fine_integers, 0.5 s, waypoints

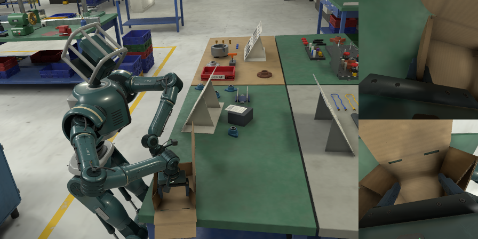R 410 -237 45, -4 20 -98, -97 -23 0, 99. L 376 -63 23, 48 10 -87, 22 -97 1, 9. Base. Camera 748 -1329 986, -23 86 -46, 97 21 -8
41003,-23660,4454,-23489,18649,2441,9906,37633,-6304,2289,-29752,-3396,-7853,898,0,0,0

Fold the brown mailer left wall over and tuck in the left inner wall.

41975,-27164,10373,-24677,16137,2727,7693,37624,-6253,1882,-29691,-3379,-8028,5,-3,11,0
